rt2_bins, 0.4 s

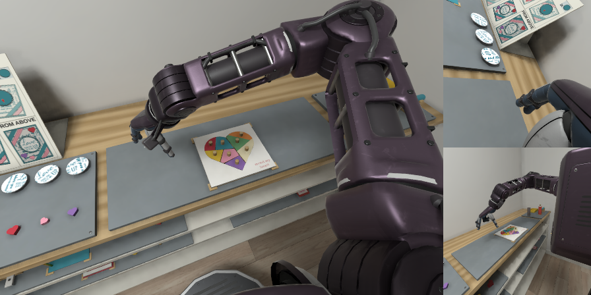R 454 8 153, 0 0 -100, 77 64 0, 81, tips 13 -10 103, 20 89 104, 6 89 105, -8 33 55, -17 33 50. Base. Head -22 52. Camera 121 -30 524, 57 -23 -79, -37 -93 0

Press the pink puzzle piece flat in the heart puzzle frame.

0 128 129 128 128 128 128 0 128 128 128 128 128 128 128 128 128 128 128 128 128 128 128 128 128 128 128 128
